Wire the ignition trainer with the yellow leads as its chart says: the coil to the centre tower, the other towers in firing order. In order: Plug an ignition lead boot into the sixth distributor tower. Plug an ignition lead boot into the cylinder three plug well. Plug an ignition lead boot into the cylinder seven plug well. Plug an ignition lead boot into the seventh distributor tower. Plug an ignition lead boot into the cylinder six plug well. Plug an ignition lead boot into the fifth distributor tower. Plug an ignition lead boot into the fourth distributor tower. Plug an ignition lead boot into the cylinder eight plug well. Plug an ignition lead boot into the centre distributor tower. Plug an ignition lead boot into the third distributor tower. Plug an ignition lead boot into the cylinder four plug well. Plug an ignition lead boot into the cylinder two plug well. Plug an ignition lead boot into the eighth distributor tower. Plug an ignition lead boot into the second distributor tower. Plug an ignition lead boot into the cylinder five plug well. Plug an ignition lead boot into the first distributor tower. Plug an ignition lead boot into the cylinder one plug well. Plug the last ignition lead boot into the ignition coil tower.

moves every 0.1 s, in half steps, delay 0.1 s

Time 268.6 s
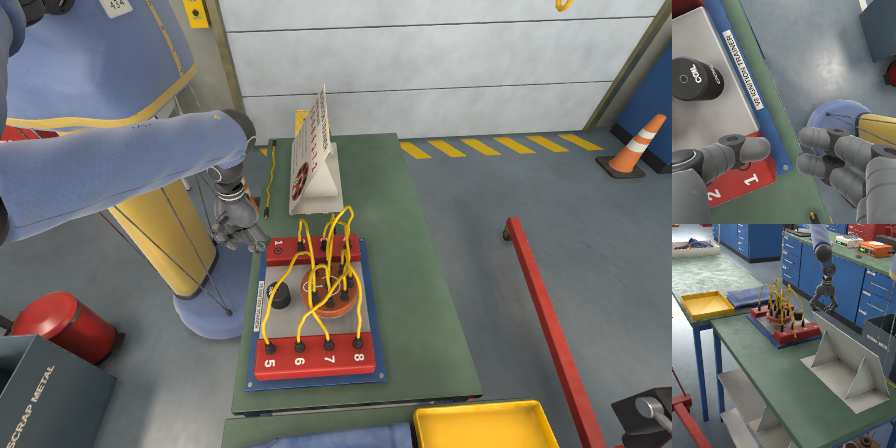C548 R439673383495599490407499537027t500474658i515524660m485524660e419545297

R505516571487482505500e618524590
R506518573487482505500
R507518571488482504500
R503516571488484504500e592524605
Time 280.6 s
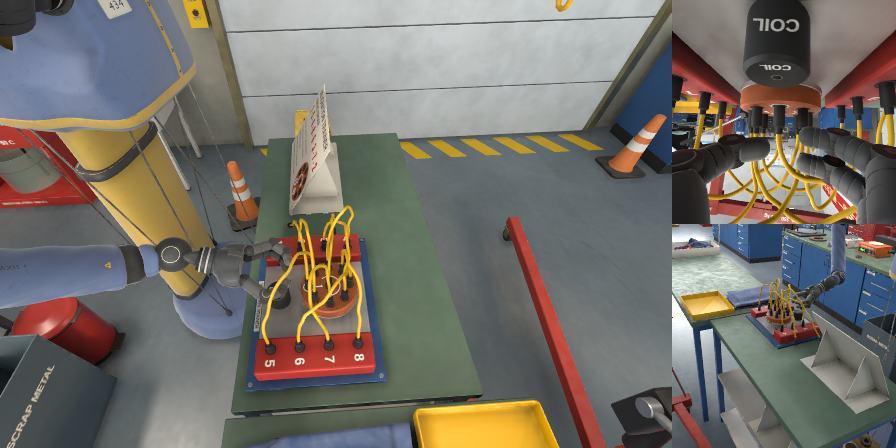C548 R471664356592539504498495600028t500474659i515524660m485525660e357559282

R455478575543506536500
R471490584549508542500
R482498583547510543500
R488506582540510542500
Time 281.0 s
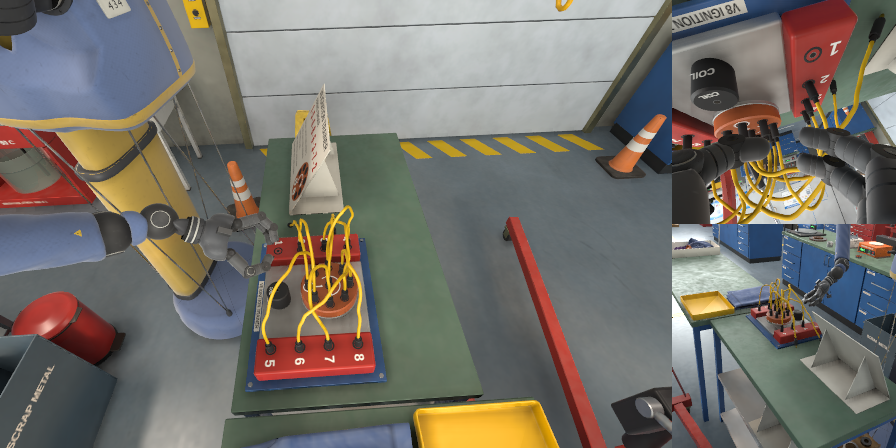C548 R461661373579559515510464593028t500474659i515524660m485525660e347549280

R493508582534512541500e546492499
R496510581530514541500e570498500
R502514578524516542500e598504506
R505518576519518542500e616510512
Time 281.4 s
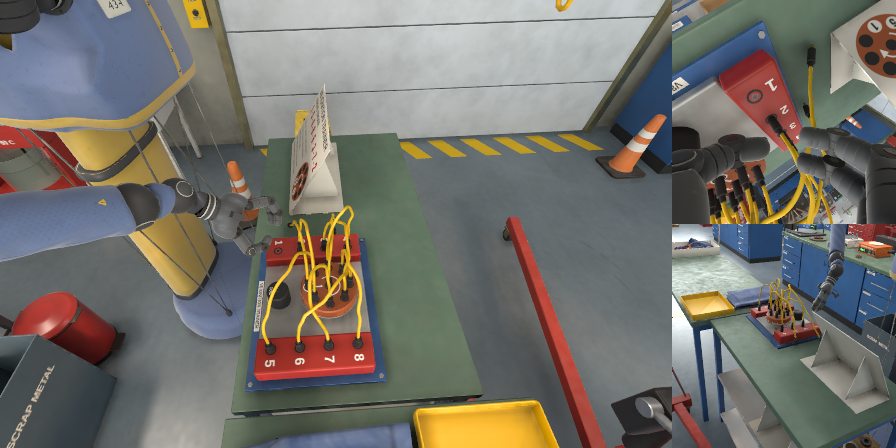C548 R459664390561575524533448579028t500474659i515524660m485525660e357548280

R508520572518520540500e628508522
R507524566512522541500e643506528
R506526560508522541500e639516539
R507526557505524540500e628532549
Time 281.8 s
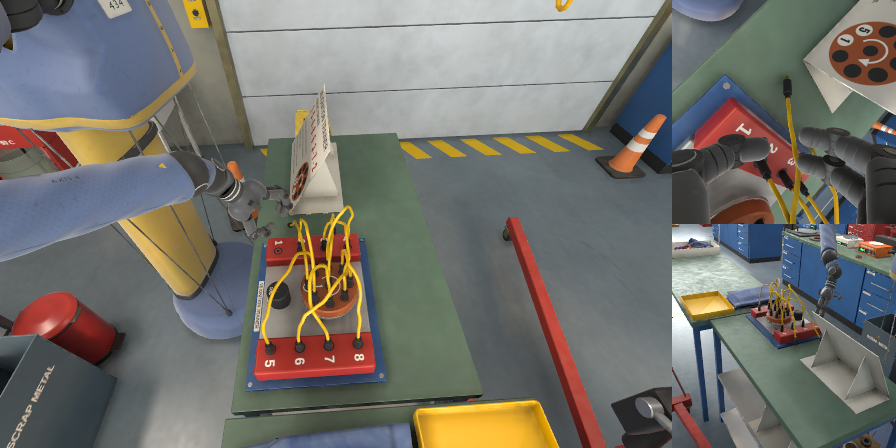C548 R460670405542587526558452566028t500474659i515524660m485525660e385551284

R507528557502524539500e621544555
R508532554495526539500e624554567
R507538553491530539500e624564580
R509540547489528535500e606564578
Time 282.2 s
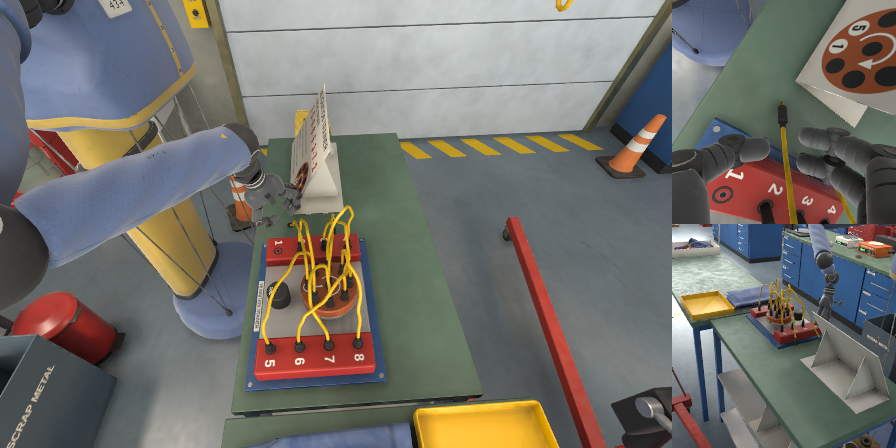C548 R461677416521596520581472552028t500474659i515524660m485525660e412561296

R508542537489520526500e580550564
R507536521492510515500
R503524510
R501512502
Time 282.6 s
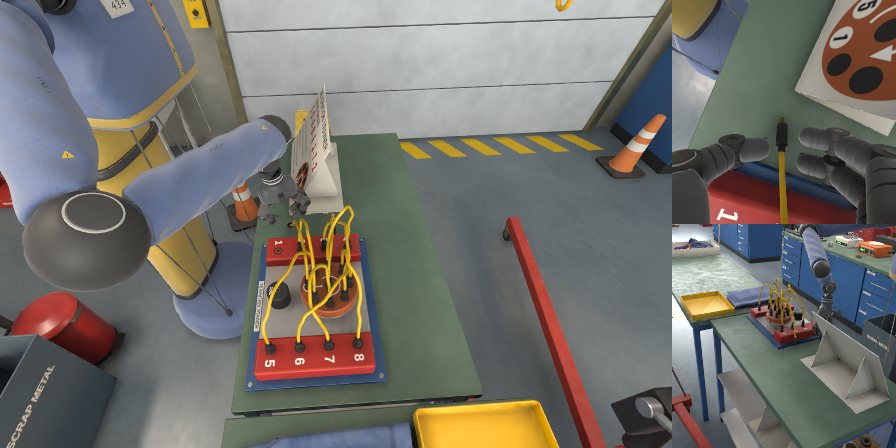C548 R463686422507599513590488542028t500474659i515524660m485525660e429572310

R499502503
hold
hold
hold
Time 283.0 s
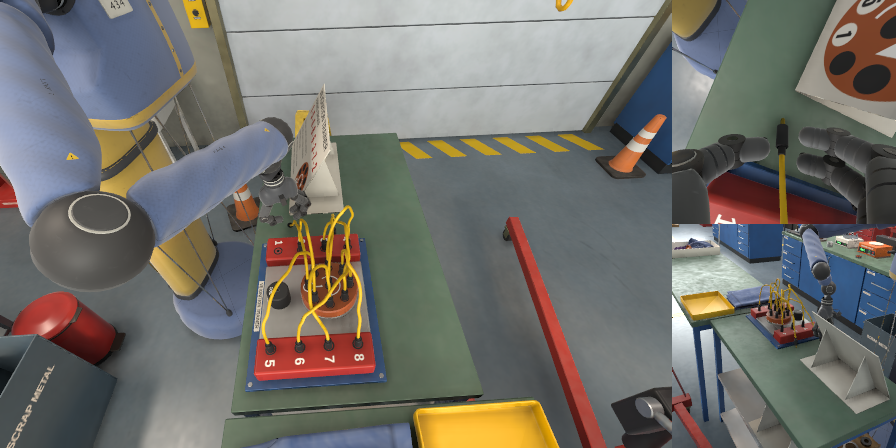C548 R463687422507599513590488542028t500474659i515524660m485525660e430573311

R500508500501498502500
R501520497504498503500
R503530496505498502500
R503534496507496501500
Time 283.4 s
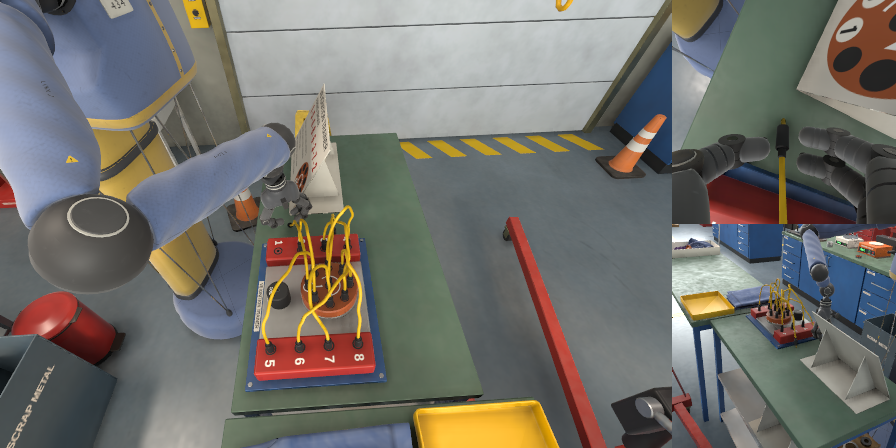C548 R463691422505599515590489543028t500474659i515524660m485525660e429574310

R503530496505498502500
R501524497505498502500
hold
R498500501
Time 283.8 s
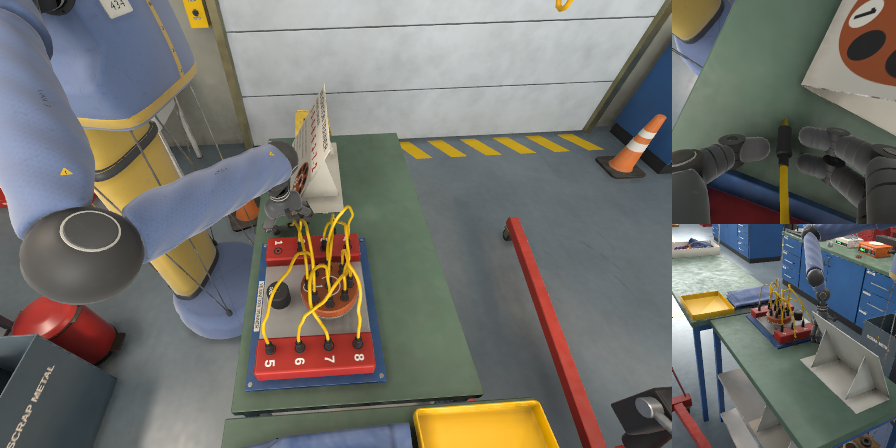C548 R464697421503598519589489544028t500474659i515524660m485525660e425577309

hold
hold
R499498503t500506500i500495500m500496500
Rt500507500m500495500
Ri500495500m500495500
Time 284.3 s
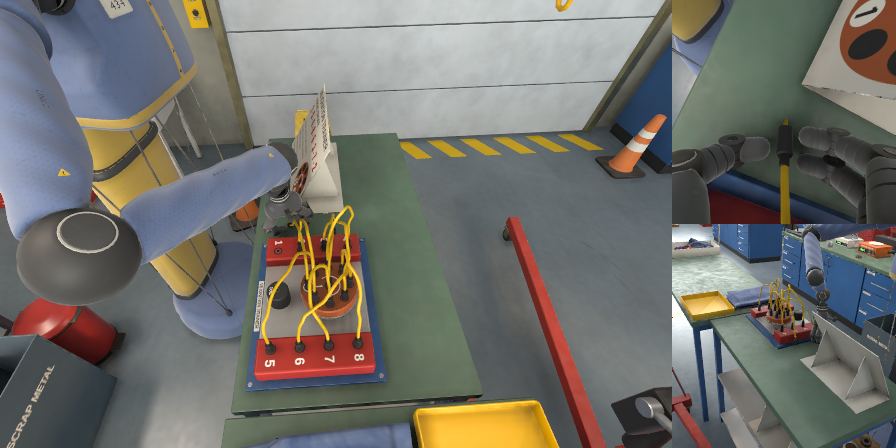C548 R464697421503598519589488544026t500475659i515524660m485524660e424578309

Ri500494500m500495500
Rt500502500i500495500m500495500
Rt500502500i500494500m500495500
Rt500503500i500494500m500495500
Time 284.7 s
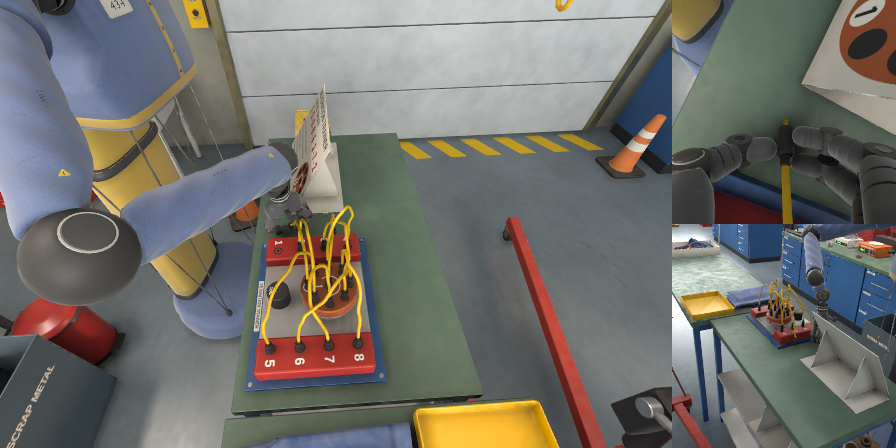C548 R464697421503598519589488544014t500481659i515517661m485518660e424578309

Rt500499500i500499500m500495500
Ri500500499m500495500
Rm500495500
Rm500495500
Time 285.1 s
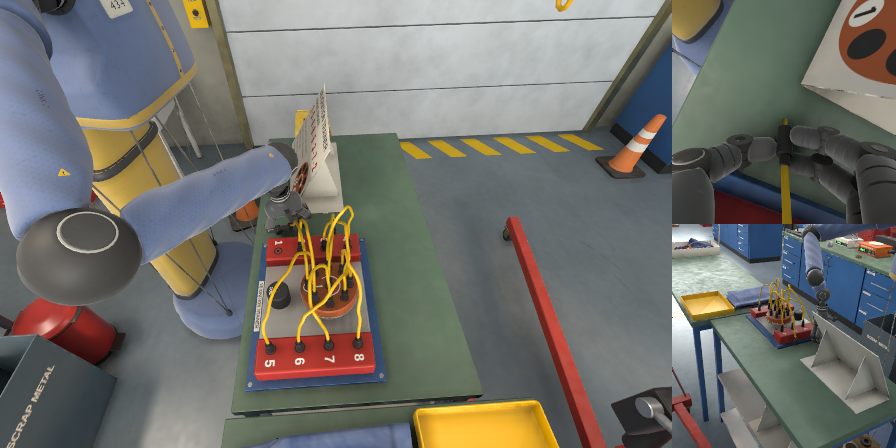C548 R464697421503598519589488544011t500481659i515515661m485512660e424577309

R499488503t500505498i500496499m500498499
R498474501t500511494i500491496m500494496
R497450490500494496500t500512493i500490495m500494495e486466478
R494430476502484490500t500511494i500489494m500493495e466450459
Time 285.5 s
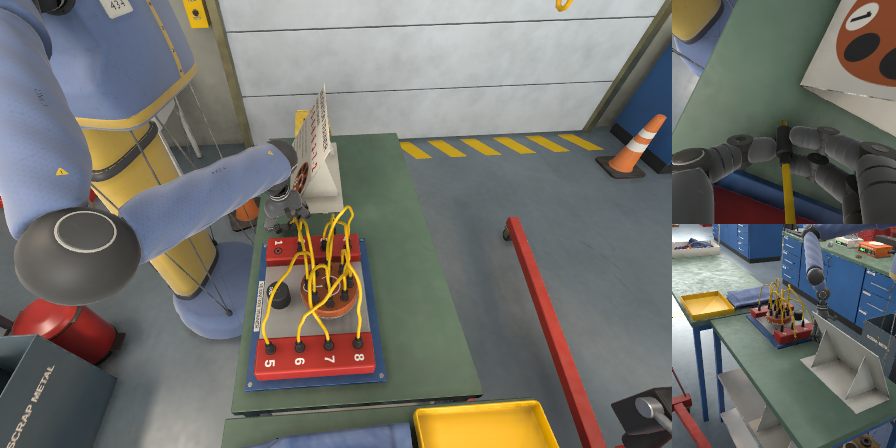C548 R464695421503598519589488544006t500483658i515515661m485509660e424576308

R487420457505470484500t500512494i500487493e428442438
R483420441506456477500t500513493i500486492m500494496e394438424
R482426435506448472500t500514491i500484490m500493496e377440428
R485440436503440471500t500515490i500482489e378446437
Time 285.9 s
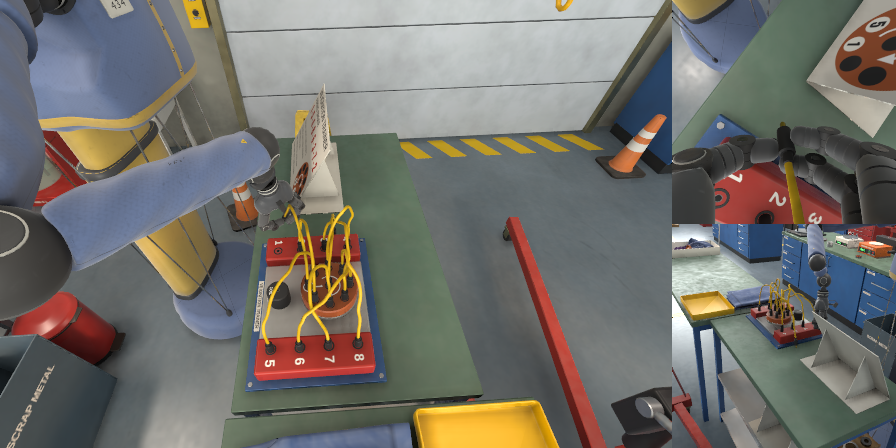C548 R462679411511597524575476562004t500484658i515516661m485506657e410564296

R487452439501436470500e382452450
R489464447498434470500t500517490i500478487m500495498
R491476455493434470500m500496499
R491484462493432470500
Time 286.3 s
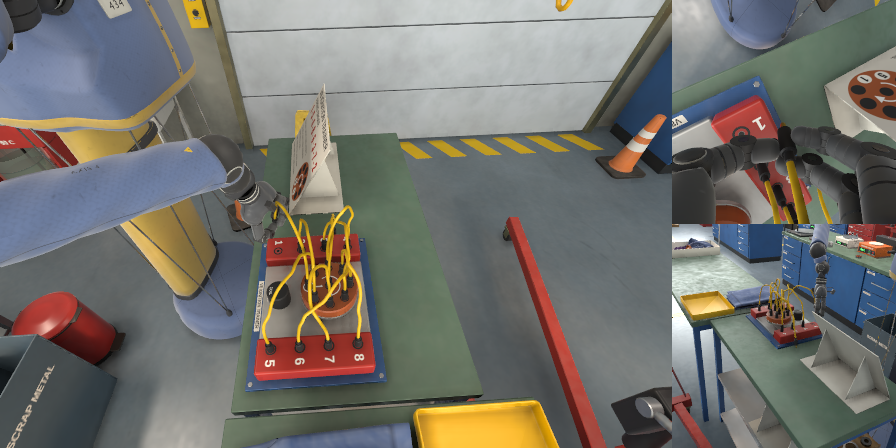C548 R459668398519593531531464588001t500485658i515516661m485502656e386554285

R492492468492432468500
R492500475490432467500i500476485m500497499
R493506479489432465500
R496512484489434461500e452488493
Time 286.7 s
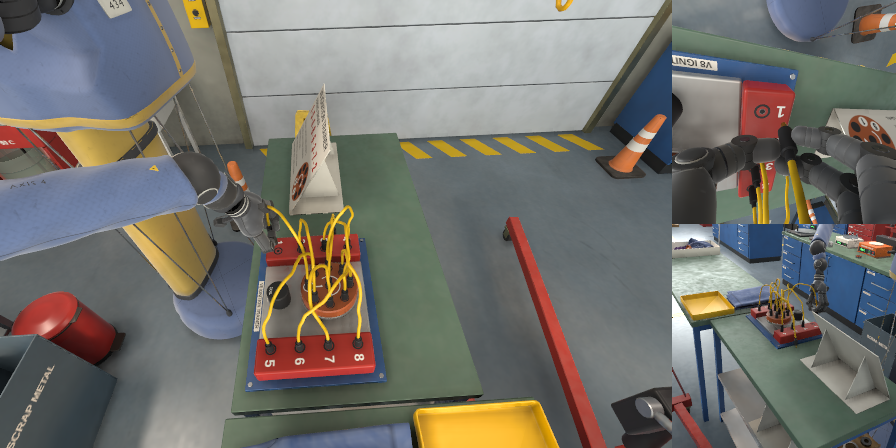C548 R458666390524590537474470592001t500486658i515517662m485501656e372550282

R497516490488436459500m500498500
R501524497488450468500
R505536504491466478500
R506530508495482487500
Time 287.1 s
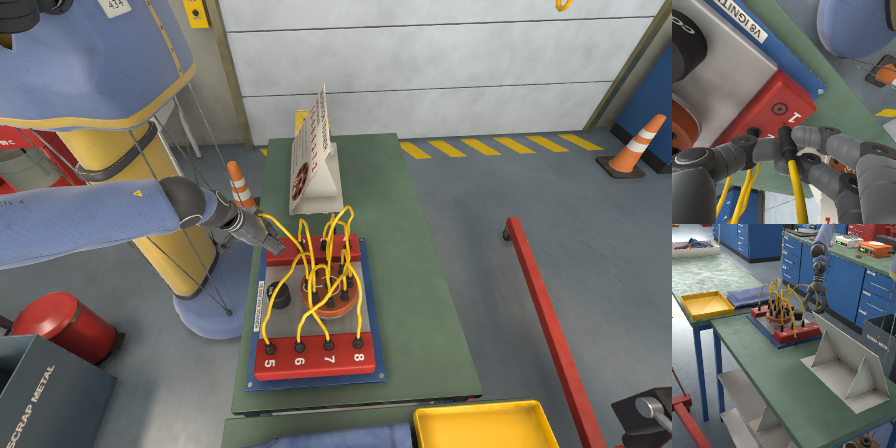C548 R458671387530586541430491570000t500486658i515517662m485501657e365550281

R502518508i500475484m500499500
R500506504
hold
hold
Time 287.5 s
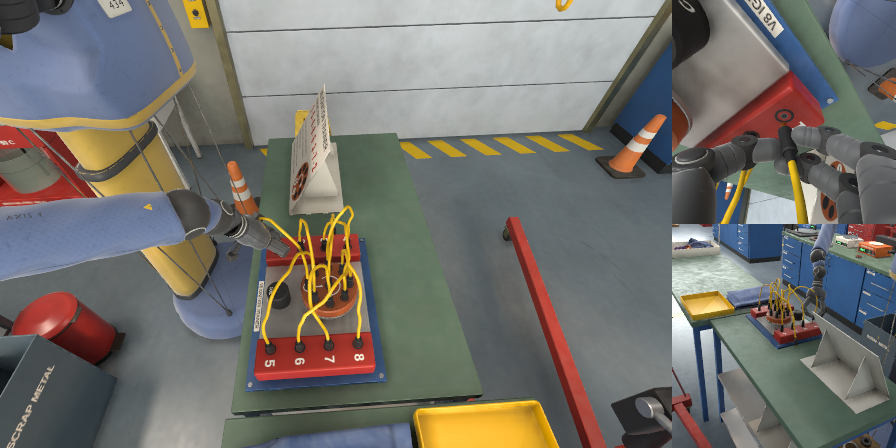C548 R459676388531585542424496565000t500486658i515517662m485501657e367552281

hold
R503500505497500508500i500475483m500500501
R505504506494500519500
R508508507492500524500
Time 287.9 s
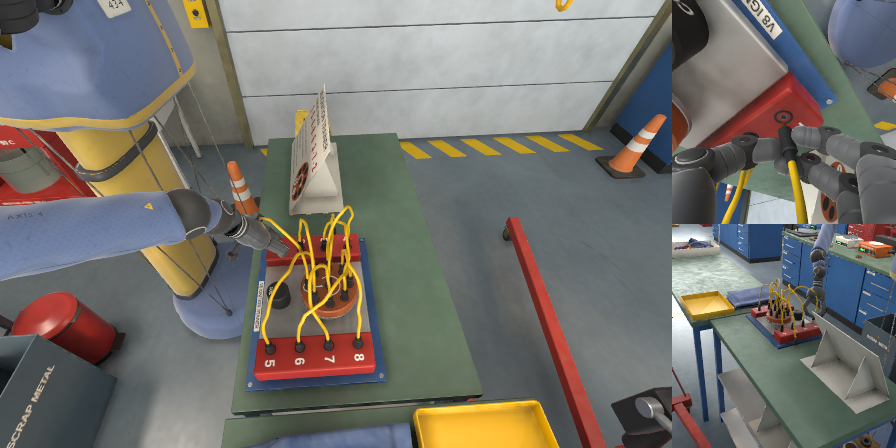C548 R459676389529586541424495565001t500486658i515517662m485501657e369553282

R508510507490500525500
R503510505494500519500
R500508504i500474482
R496508502t500515490i500475482m500501501
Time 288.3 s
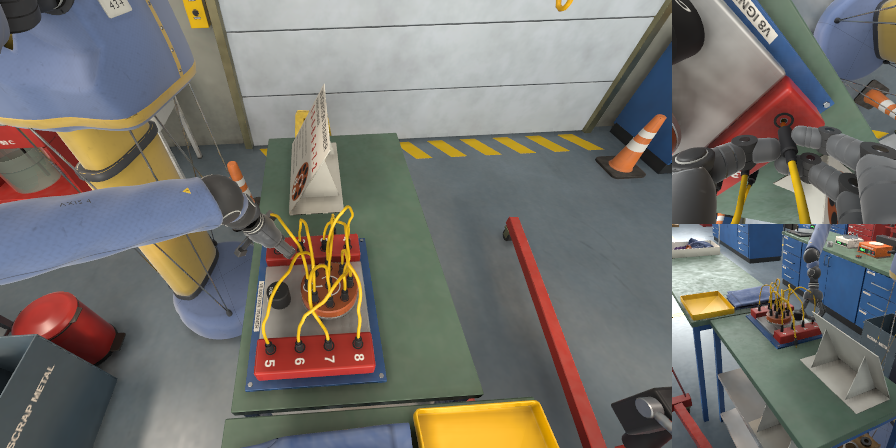C548 R461679389515592537426486565001t500486658i515517662m485501658e381555284

R496506502498500501500t500512493i500477484m500504503e507498501
Rt500511493i500478484m500505503
Rt500513493i500476484m500503502
Rt500514491i500475482m500498499
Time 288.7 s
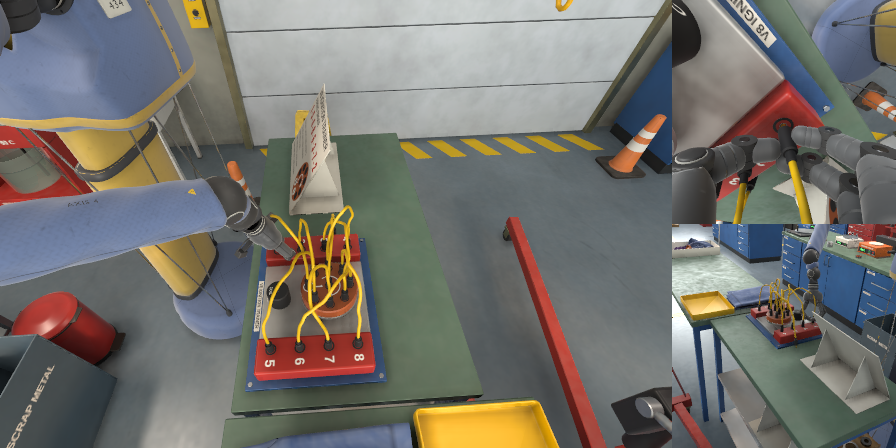C548 R460680389514592537426485565002t500486658i515517662m485503660e383555285

R499500503t500516490i500474481m500495497
R499502503
R499508503m500497498
R500514504503500501500m500499500
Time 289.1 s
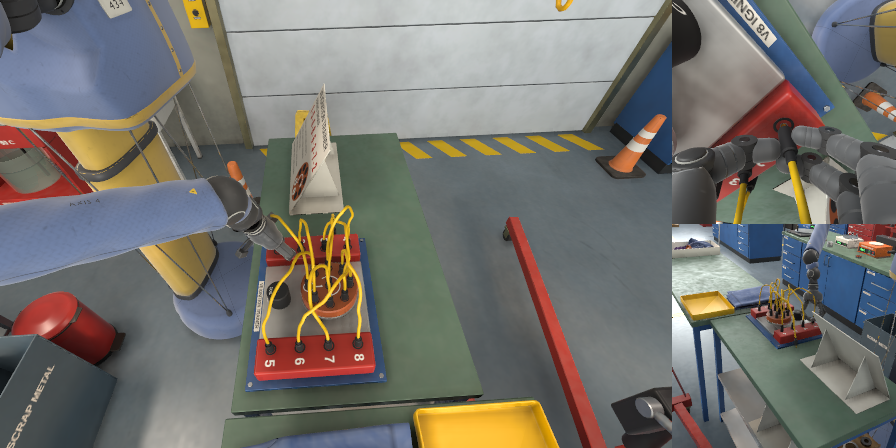C548 R461680389514592537426485565001t500486658i515517662m485502659e383555285

R500518504505500502500
R499518503
R499516503t500515492i500473481m500499499
hold
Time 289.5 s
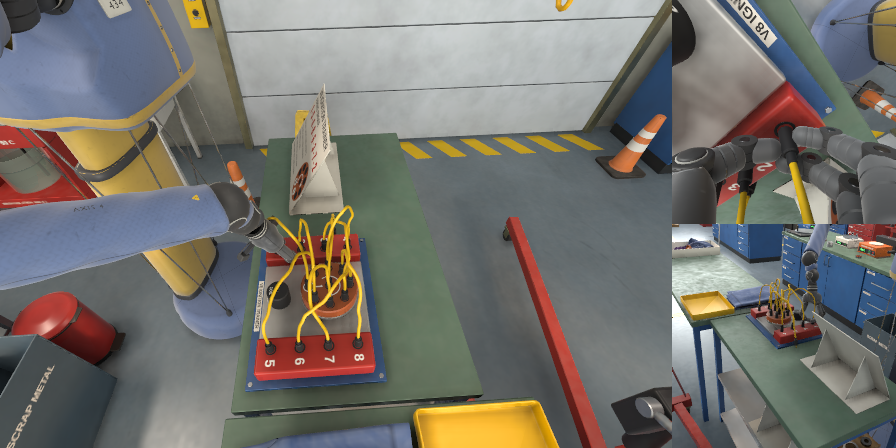C548 R461683389513591539426483565001t500486657i515518661m485502660e383556285

R497502504
R497496504
hold
R498496505t500513493m500501500
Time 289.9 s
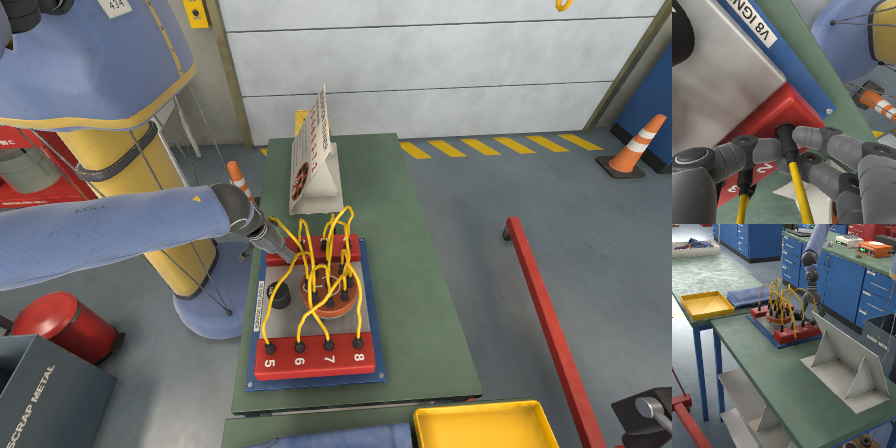C548 R461683389513591538426483565001t500486657i515518661m485502659e383556285

Rt500514493m500500499
Rt500512494i500474482m500501501
Rt500510495i500480489m500501500
Rt500503498i500492496m500500501
Rt500499500i500501500m500501500
Rt500498500i500502500m500502500
Rt500496500i500504500m500504500
R499496503t500495500i500505500m500506500
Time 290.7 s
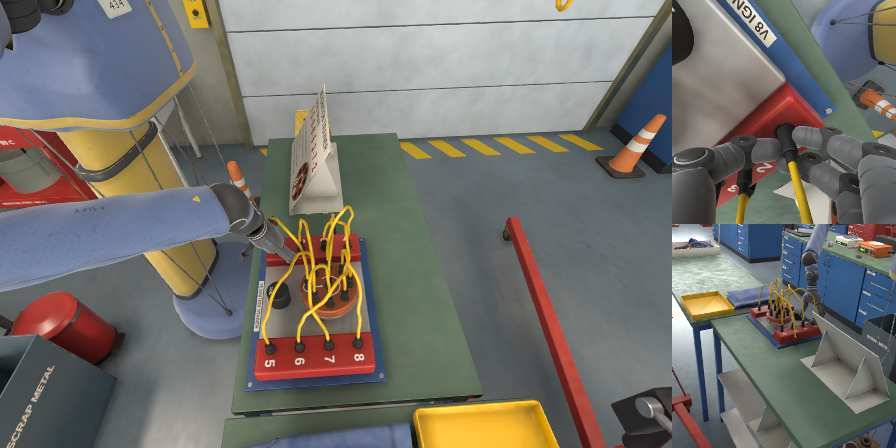C548 R461683389513591539426483565003t500485658i515518661m485503660e383556285

Rt500488501i500511499m500520500
Rt500492501i500507499
Ri500503499
Ri500498499
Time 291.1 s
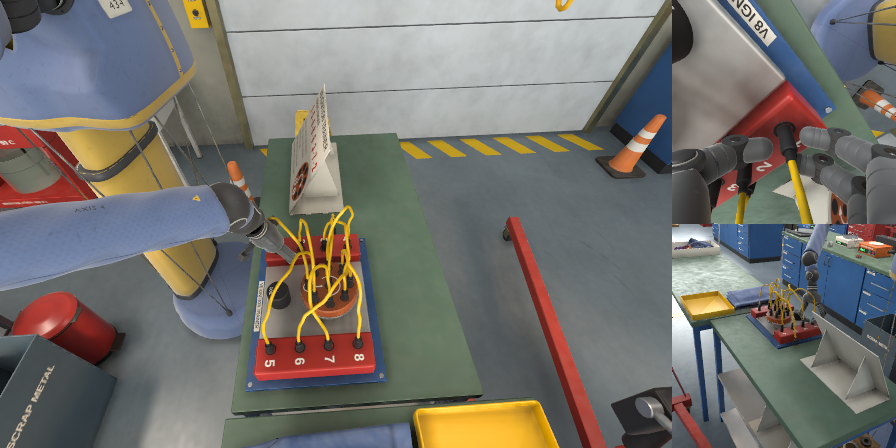C548 R461683389513591539426483565024t500475658i515527661m485518660e383556285

Ri500497500
hold
hold
R496492500
R494486496500502500500
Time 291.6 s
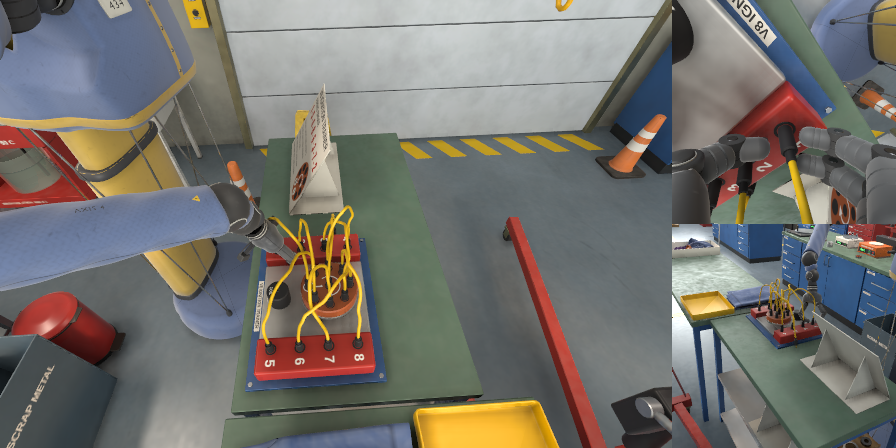C548 R461683389513591539426483565027t500474659i515525660m485524660e383556285

R487474493500504500500
R478462493500506500500
R467452492500510500500
R459444490501512502500
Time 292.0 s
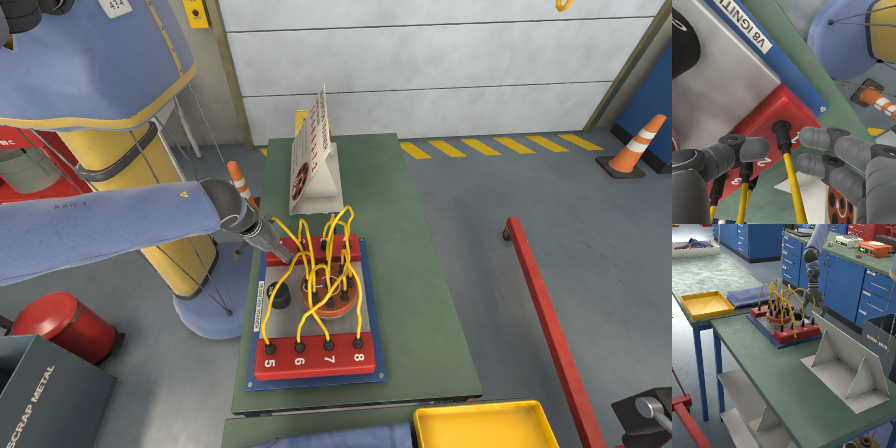C548 R458678387514591538428483567027t500474659i515524660m485524660e378553283

R453430488505520506500
R454420490509530513500
R464422505513544525500
R477434521517556536500e484474495
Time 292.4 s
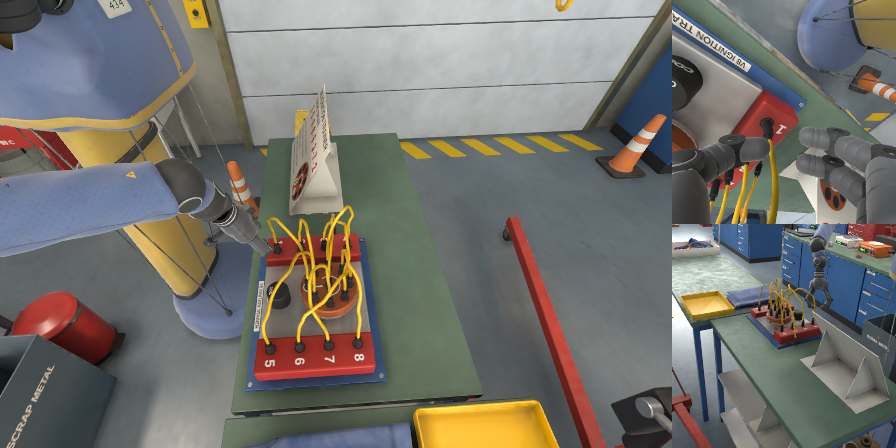C548 R449663385516591539441477577027t500474659i515524660m485524660e363545280

R492442533515562542500e518482500
R505448540511562544500
R514454545509558543500
R530458550500554540500
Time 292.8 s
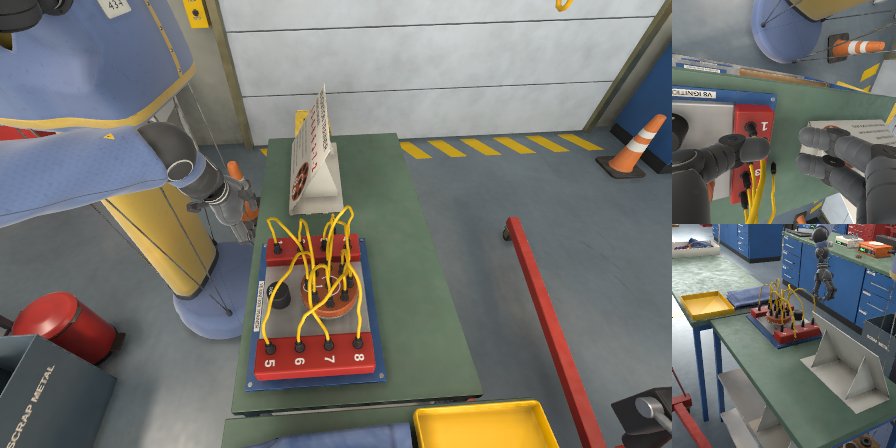C548 R446650390509590543490458590027t500474659i515524660m485524660e366542280

R545462553492552538500
R557472554486546534500
R566486549482538525500e647500546
R571496547478532518500e644492552
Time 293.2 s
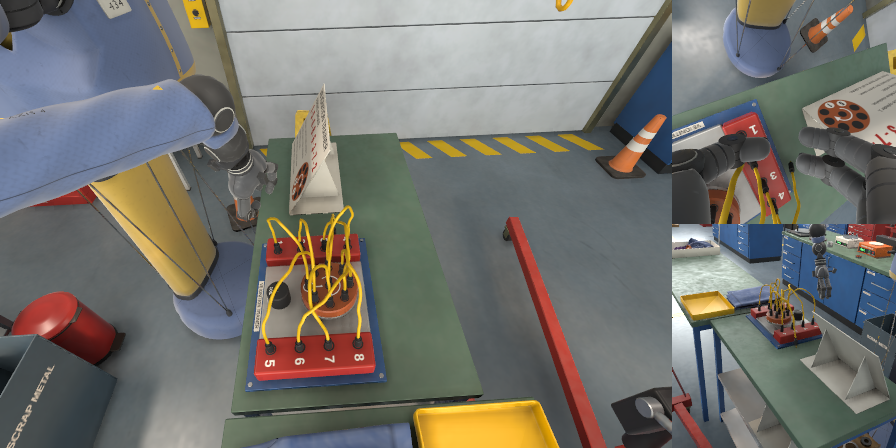C548 R455643401500593537537465586027t500474659i515524660m485524660e391543285

R577506544475532513500
R585522539474532507500
R592538534474532502500e625508577
R592556527475532499500e624476584
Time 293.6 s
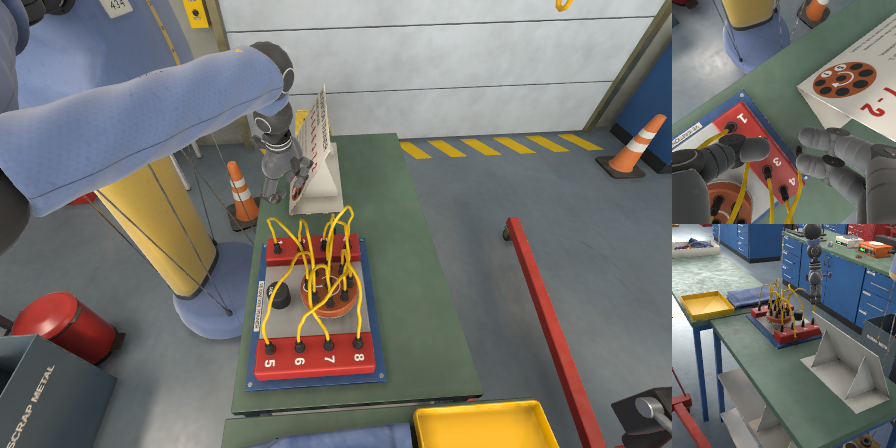C548 R473645409497598522561485578027t500474659i515524660m485524660e423543299

R591570520476532497500e613466584
R582582512478532493500e586502575
R569590507482532491500e562538563
R546592501487536493500e535556543
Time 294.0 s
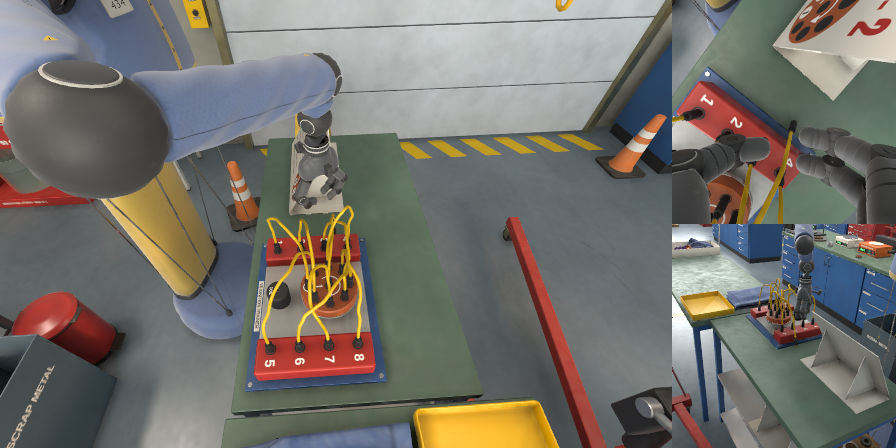C548 R493660413500600505579497562027t500474659i515524660m485524660e448540318

R524588499493542495500e516560526
R508572498498542496500e503552514
R497558499499538498500e496546506
R496536500499526498500e494532501
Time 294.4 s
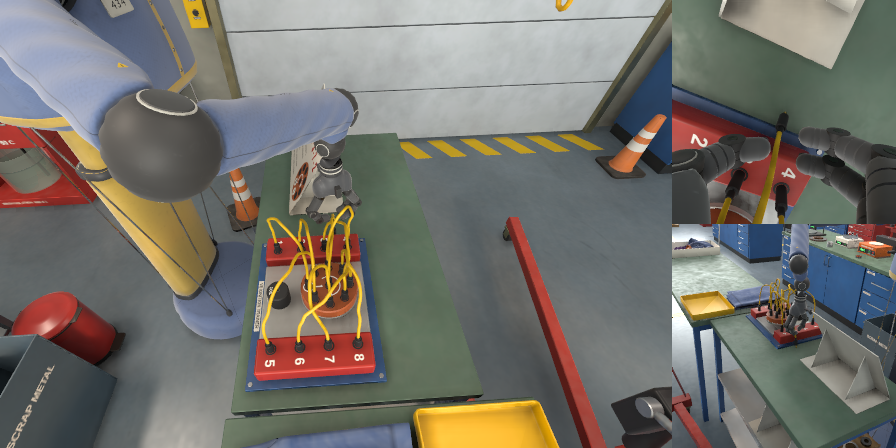C548 R500679413502600498594499535027t500474659i515524660m485524660e454551326

R496518502499512498500e496518500
R497508504e496508497
Re496504497
R498496501499500498500
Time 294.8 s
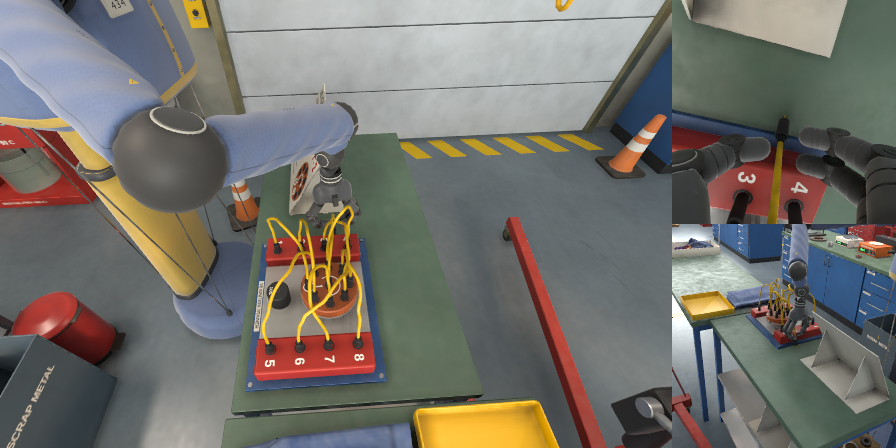C548 R500685413502600498597498523027t500474659i515524660m485524660e454556327

hold
R498500501
R499508503499502498500
R497516504498504496500
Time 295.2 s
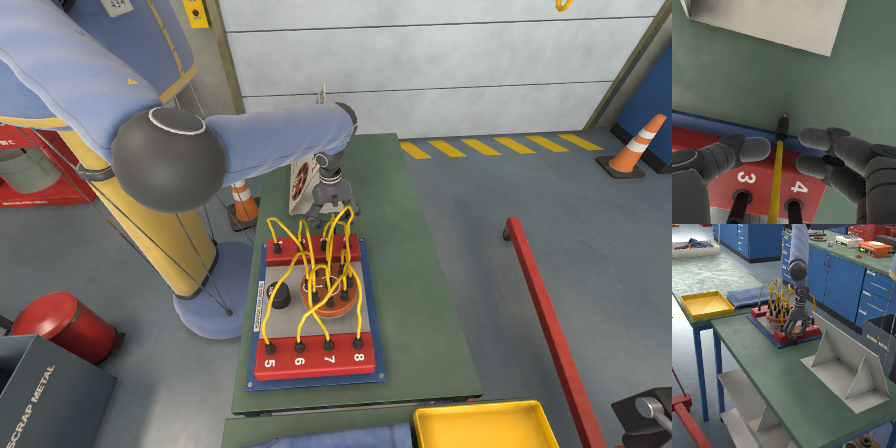C548 R500685412503600497597498523027t500474659i515524660m485524660e454556326

R496526502497508495500
R496534502496510493500
R495532503496508493500
R496524502496506493500e500514504
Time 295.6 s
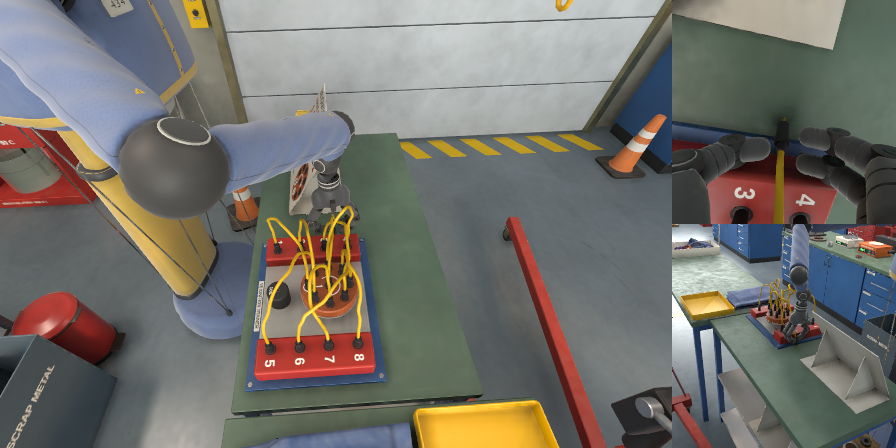C548 R500691412506600495598495518027t500474659i515524660m485524660e453560328

R496512502
hold
hold
R497500504t500505500i500495500m500495500
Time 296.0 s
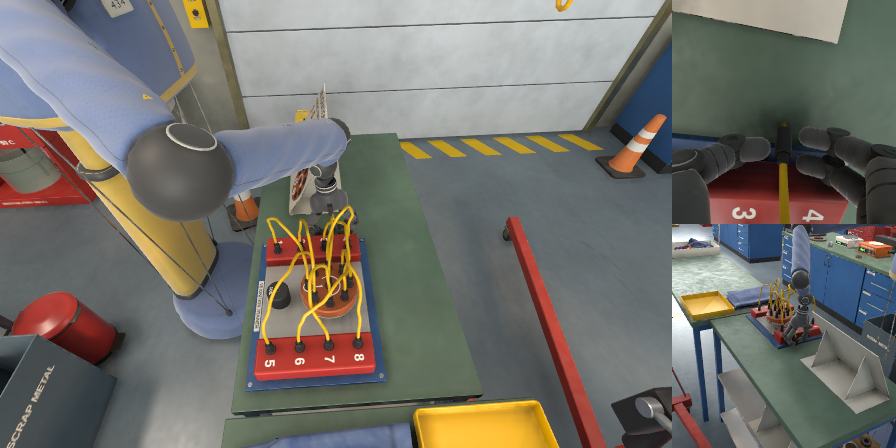C548 R499695412509599493599492515027t500474659i515524660m485524660e454562328

R498502505
R498500505i500495500
R497496504t500503500i500495500m500495500
R500486500t500503500i500495500m500495500
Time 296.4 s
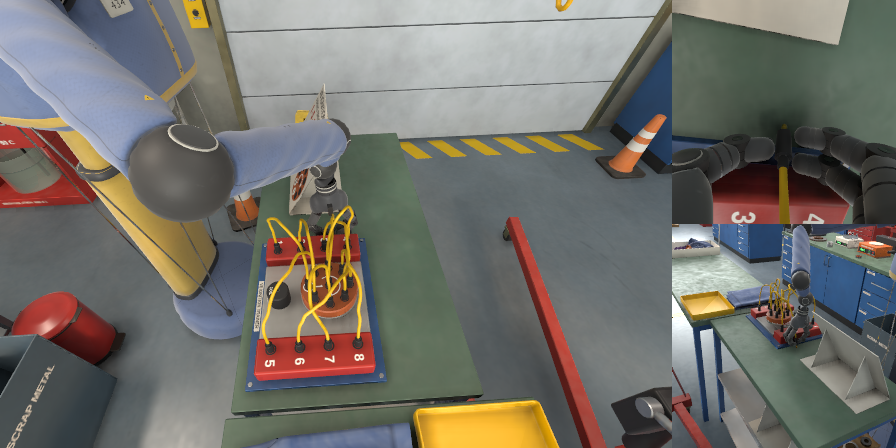C548 R499696413509599494599492515018t500479659i515519660m485519660e454563329

R504472498t500503500i500495500m500495500
R507450496504500503500t500504500i500495500m500495500
R505428493508498503500t500504500i500495500m500495500
R485408483518492504500t500504500i500495500m500495500e451446435
